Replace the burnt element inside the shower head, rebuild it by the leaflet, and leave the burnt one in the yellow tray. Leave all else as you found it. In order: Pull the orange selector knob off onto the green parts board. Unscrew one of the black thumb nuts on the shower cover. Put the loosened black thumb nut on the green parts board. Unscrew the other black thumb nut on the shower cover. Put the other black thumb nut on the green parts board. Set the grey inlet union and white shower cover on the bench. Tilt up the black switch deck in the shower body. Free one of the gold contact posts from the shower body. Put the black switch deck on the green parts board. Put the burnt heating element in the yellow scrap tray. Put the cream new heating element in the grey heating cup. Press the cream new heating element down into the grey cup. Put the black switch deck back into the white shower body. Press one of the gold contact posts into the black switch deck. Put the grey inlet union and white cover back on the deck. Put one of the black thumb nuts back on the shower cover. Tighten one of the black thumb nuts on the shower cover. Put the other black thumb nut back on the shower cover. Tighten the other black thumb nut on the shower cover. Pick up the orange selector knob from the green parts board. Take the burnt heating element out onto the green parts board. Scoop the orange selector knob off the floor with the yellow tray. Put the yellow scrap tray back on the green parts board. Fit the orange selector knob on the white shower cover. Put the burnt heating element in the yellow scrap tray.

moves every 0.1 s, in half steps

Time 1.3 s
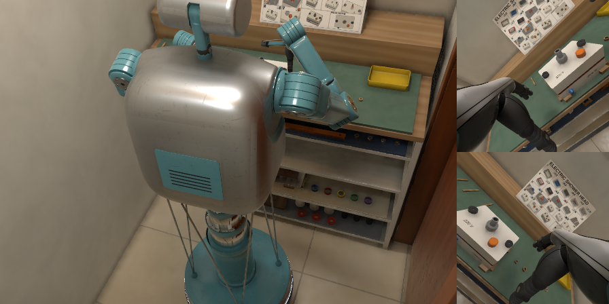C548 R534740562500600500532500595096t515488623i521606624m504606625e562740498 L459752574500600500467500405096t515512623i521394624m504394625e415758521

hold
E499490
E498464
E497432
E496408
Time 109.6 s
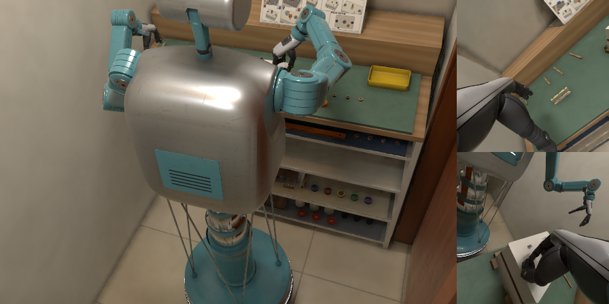C548 R526764585499600499400499491012t515528624i515566625m507545563e558715521 L401749616500600500467500405096t515512623i521394624m504394625e380742536

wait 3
R500498500
hold
R500496500
hold
R502496499
R500500500
hold
hold
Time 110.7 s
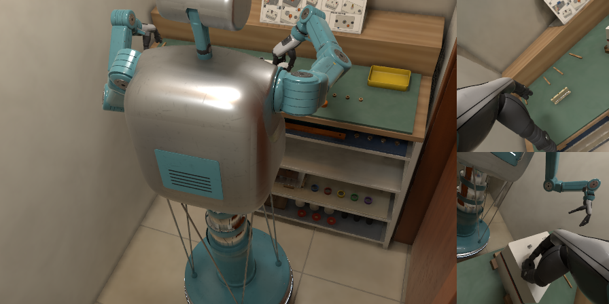C548 R526764585499600499400499491013t515527624i515567625m507545563e558715521 L401749616500600500467500405096t515512623i521394624m504394625e380742536

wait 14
R500500500t501505499i501495499
Rt500501500i500499500
Rt500499500i500501500
Rt500498500i500502500
hold
hold
hold
Rt500499500m500499504
Rm500499506
hold
Rm500500506
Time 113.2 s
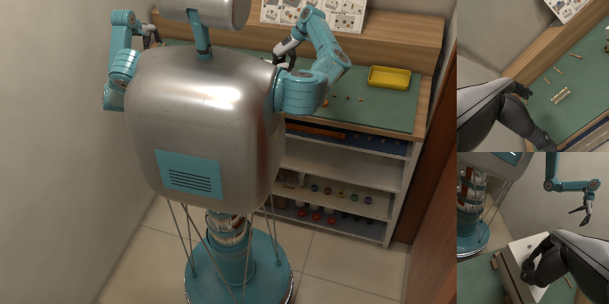C548 R526764585500600499400499491015t515525624i515568625m507543568e558715521 L401750616500600500467500405096t515512623i521394624m504394625e380742536

Rm500500505
Rm500500505
Rm499500502
Rm499500502
hold
Rm500500501
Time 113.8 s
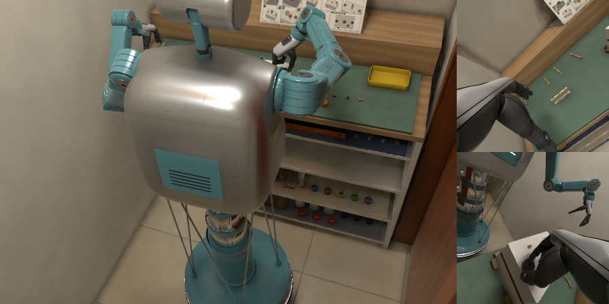C548 R526764585500600499400499491015t515525624i515568625m506543574e558715521 L401750616500600500467500405096t515512623i521394624m504394625e380742536

R500500500500504500500
R500500500500518500500
R500500500500534500500
R502500499500544500500
R502500499500548500500
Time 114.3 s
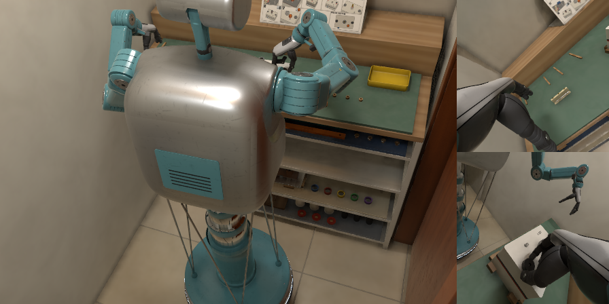C548 R526764585500600499401500516015t515525624i515569625m506543574e563719516 L401749615500600500467500405096t515512623i521394624m504394625e380742536

R500500500500552500500
R500500500501554502500
R500500500501558502500
R500502500498560501500
R500500500498562501500
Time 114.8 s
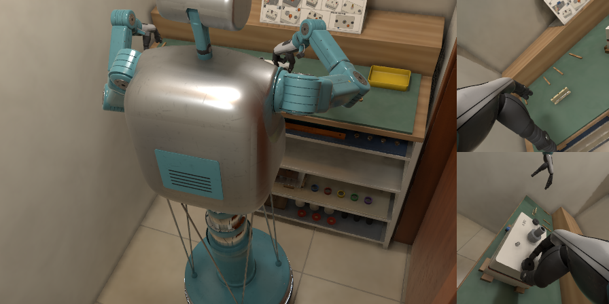C548 R526764585499600499422500562015t515525624i515569625m506543574e570725506 L401749615500600500467500405096t515512623i521394624m504394625e380742536

R500500500500564500500
R500500500501550502500
R497500499501526502500
hold
hold
